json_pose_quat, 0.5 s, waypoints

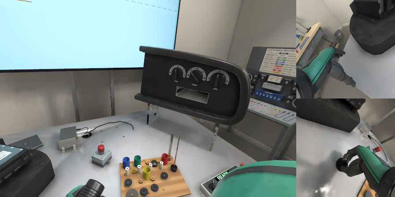R 459 -91 817, -1 -1 -100, 100 7 -1, 16, tips 15 32 124, 23 63 125, 6 62 125, -10 43 56, -22 42 51. L 450 280 888, -1 0 -100, -82 -57 1, 96, tips 15 12 123, 21 -106 124, 4 -106 125, -13 -107 122, -28 -104 102. Base. Head -42 18. Camera 108 -62 1379, 68 -64 -37, -67 -74 6
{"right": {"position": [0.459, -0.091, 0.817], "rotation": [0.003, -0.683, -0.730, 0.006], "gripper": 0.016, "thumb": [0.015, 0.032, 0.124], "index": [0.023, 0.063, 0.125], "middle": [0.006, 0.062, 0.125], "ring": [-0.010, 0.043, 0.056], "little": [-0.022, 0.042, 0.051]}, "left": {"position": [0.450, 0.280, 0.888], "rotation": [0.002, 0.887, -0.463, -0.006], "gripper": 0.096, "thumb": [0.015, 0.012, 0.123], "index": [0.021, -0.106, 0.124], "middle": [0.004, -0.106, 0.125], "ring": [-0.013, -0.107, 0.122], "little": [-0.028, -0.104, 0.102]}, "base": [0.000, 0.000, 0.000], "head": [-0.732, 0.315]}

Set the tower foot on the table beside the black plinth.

{"right": {"position": [0.491, -0.007, 0.806], "rotation": [0.002, -0.685, -0.729, 0.005], "gripper": 0.001, "thumb": [0.016, 0.045, 0.120], "index": [0.022, 0.057, 0.123], "middle": [0.006, 0.056, 0.123], "ring": [-0.011, 0.043, 0.056]}}
